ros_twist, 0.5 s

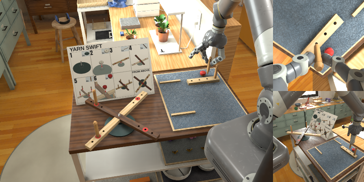R 664 -222 155, 6 3 -100, 90 43 7, 9, tips 0 -18 175, 30 98 175, 0 14 178, -30 98 175. Base. Camera -243 525 885, 73 -26 -64, -37 -93 -4

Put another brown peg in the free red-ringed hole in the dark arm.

twist: {linear: {x: -0.111, y: 0.221, z: 0.014}, angular: {x: 0.00, y: 0.01, z: 0.00}}
gripper: {position: 0.000}
thumb: {thumb_x: 0.000, thumb_y: 0.000, thumb_z: 0.000}
index: {index_x: 0.000, index_y: 0.000, index_z: 0.000}
middle: {middle_x: 0.000, middle_y: 0.000, middle_z: 0.000}
ring: {ring_x: 0.000, ring_y: 0.000, ring_z: 0.000}
cmd_vel: {linear: {x: 0.000, y: 0.000}, angular: {z: 0.000}}
